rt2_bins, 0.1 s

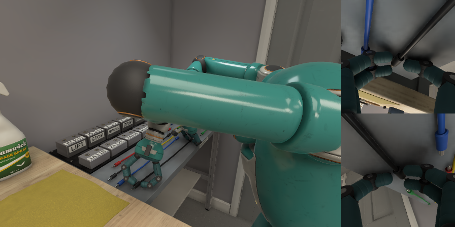R 345 -226 855, -12 -49 -87, 74 -62 25, 15, tips 0 -16 129, 12 16 130, -12 16 130. L 458 131 855, 18 47 -87, -97 -8 -24, 15, tips 0 16 129, 12 -16 130, -12 -16 130. Base. Camera 246 572 1262, 24 -91 -33, -96 -26 3

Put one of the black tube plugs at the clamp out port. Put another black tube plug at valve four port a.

0 128 128 128 128 128 128 243 128 129 128 128 128 128 128 128 128 128 128 128 128 128 128 242 128 127 128 128 128 128 128 128 128 128 128 128
